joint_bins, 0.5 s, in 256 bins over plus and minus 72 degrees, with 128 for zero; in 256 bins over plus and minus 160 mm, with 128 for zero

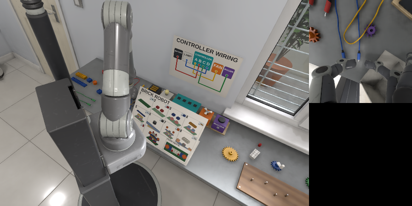R joints -56 29 1 133 -7 20 92, 263 319 66, 0 0 -100, 80 -60 0, 20, tips 0 -23 158, 30 124 157, 0 20 160, -30 125 157. Torso joints 732. Base. Camera -70 -451 992, 39 56 -73, 85 -52 5

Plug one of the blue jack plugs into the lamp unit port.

127 130 127 129 130 124 131 34 128 128 128 128 128 128 128 128 128 128 128 128 128 128 128 128
